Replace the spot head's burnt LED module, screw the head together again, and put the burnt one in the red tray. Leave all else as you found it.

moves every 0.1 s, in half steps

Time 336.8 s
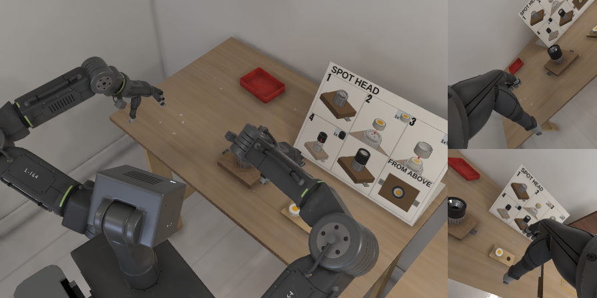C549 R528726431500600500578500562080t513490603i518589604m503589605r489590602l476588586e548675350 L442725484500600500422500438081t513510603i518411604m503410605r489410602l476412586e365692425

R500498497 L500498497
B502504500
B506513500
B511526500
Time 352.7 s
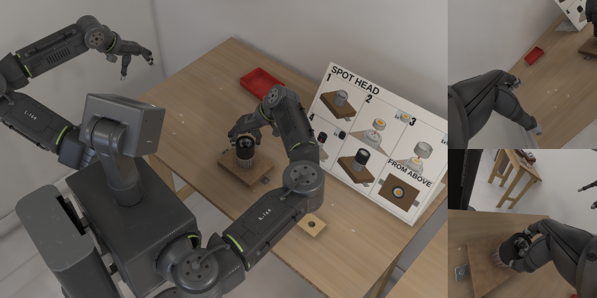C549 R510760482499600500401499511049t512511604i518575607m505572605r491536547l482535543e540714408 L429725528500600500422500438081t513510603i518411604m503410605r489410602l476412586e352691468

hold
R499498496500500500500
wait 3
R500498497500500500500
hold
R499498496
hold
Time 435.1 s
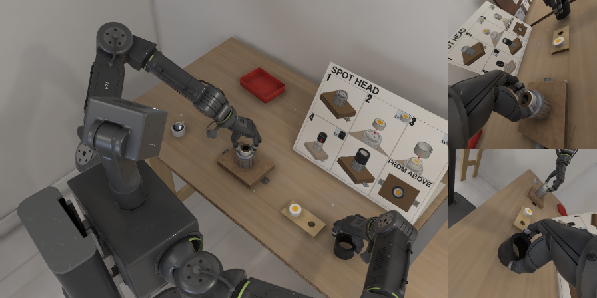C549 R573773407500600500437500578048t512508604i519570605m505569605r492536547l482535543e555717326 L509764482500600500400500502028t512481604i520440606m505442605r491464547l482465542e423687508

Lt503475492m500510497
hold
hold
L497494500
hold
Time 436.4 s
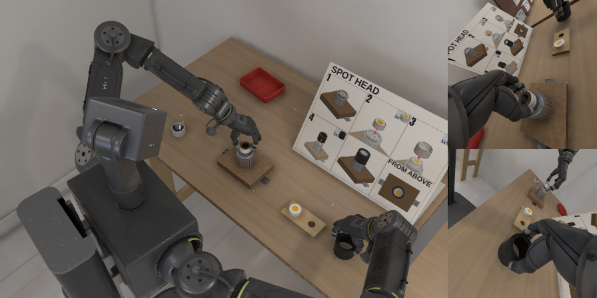C549 R573773407500600500437500578048t512508604i519570605m505569605r492536547l482535543e555717326 L509761482500600500400500502028t512481604i520440606m505441605r491464547l482465542e422685507

L497486500
L499482499
L499478499
L497474500
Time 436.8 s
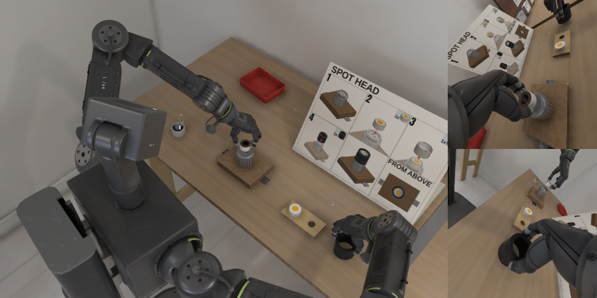C549 R573773407500600500437500578048t512508604i519570605m505569605r492536547l482535543e555717326 L509759482500600500400500502028t512481604i520440606m505441605r491464547l482465542e421684507

L497470500
L497468500
L499466499
L499464499
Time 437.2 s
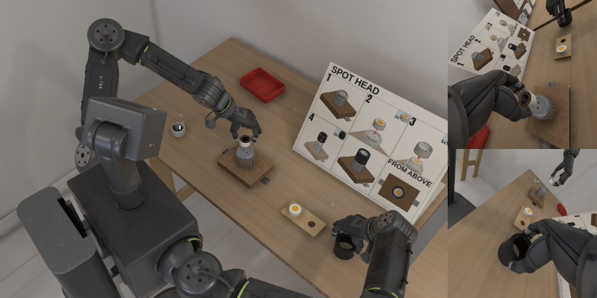C549 R573773407500600500437500578048t512508604i519570605m505569605r492536547l482535543e555717326 L509754482500600500400500502028t512481604i520440606m505442605r491464547l482465542e419682506

L499468499
L497472500
L497482500
L497490500
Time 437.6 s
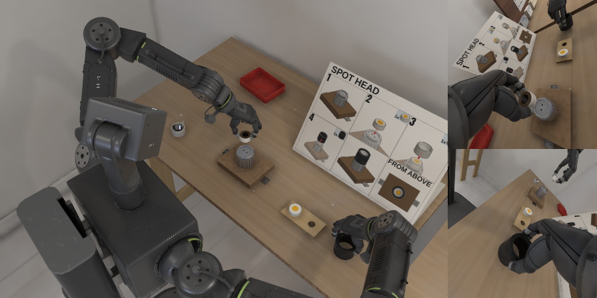C549 R573773407500600500437500578048t512508604i519570605m505569605r492536547l482535543e555717326 L509749482500600500400500502027t512481604i520440606m505442605r491464547l482465542e418681505

hold
hold
hold
L488500508500498500500
L476502518500494500500
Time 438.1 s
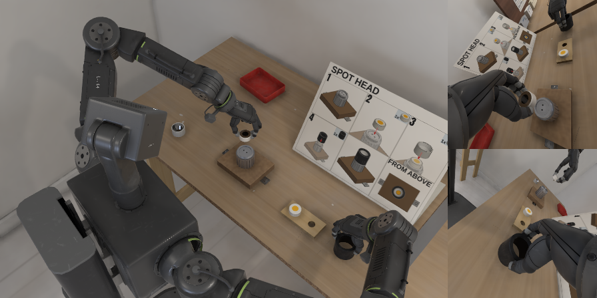C549 R573773407500600500437500578048t512508604i519570605m505569605r492536547l482535543e555717326 L508749482500600500400500502027t512481604i520440606m505442605r491464547l482465542e417681505

L461506535500490500500e454526512
L449510548500488500500
L440516559500486500500
L434520564500486500500
